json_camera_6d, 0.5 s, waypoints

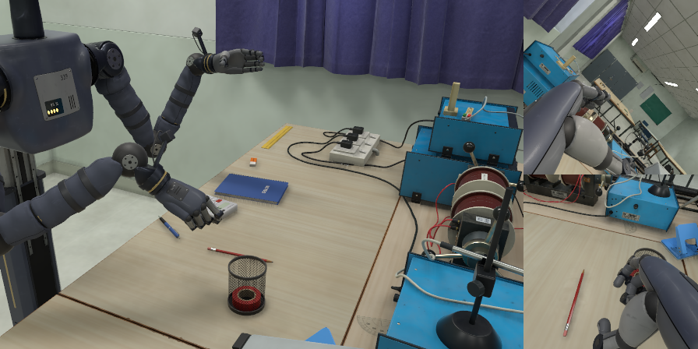R -134 105 1088, 22 64 73, 87 20 -45, 30, tips 16 15 109, 16 77 108, 7 43 74, -10 40 66, -21 39 60. L -60 -339 1389, 29 33 -90, -94 27 -20, 96, tips 15 12 123, 21 -106 124, 4 -106 125, -13 -107 122, -28 -104 102. Camera 1539, 4 -91 -41
{"right": {"position": [-0.134, 0.105, 1.088], "rotation": [0.436, -0.738, 0.515, 0.872, 0.203, -0.446], "gripper": 0.030, "thumb": [0.016, 0.015, 0.109], "index": [0.016, 0.077, 0.108], "middle": [0.007, 0.043, 0.074], "ring": [-0.010, 0.040, 0.066], "little": [-0.021, 0.039, 0.060]}, "left": {"position": [-0.060, -0.339, 1.389], "rotation": [-0.173, -0.904, -0.391, -0.942, 0.267, -0.201], "gripper": 0.096, "thumb": [0.015, 0.012, 0.123], "index": [0.021, -0.106, 0.124], "middle": [0.004, -0.106, 0.125], "ring": [-0.013, -0.107, 0.122], "little": [-0.028, -0.104, 0.102]}}

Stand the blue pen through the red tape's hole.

{"right": {"position": [-0.185, 0.105, 1.167], "rotation": [0.007, -0.777, 0.630, 1.000, 0.010, 0.002], "gripper": 0.018, "thumb": [0.017, 0.023, 0.106], "index": [0.016, 0.070, 0.107], "middle": [0.007, 0.043, 0.075], "ring": [-0.010, 0.040, 0.067], "little": [-0.021, 0.039, 0.060]}, "left": {"position": [-0.060, -0.339, 1.389], "rotation": [-0.172, -0.904, -0.391, -0.942, 0.267, -0.202], "gripper": 0.096, "thumb": [0.015, 0.012, 0.123], "index": [0.021, -0.106, 0.124], "middle": [0.004, -0.106, 0.125], "ring": [-0.013, -0.107, 0.122], "little": [-0.028, -0.104, 0.102]}}
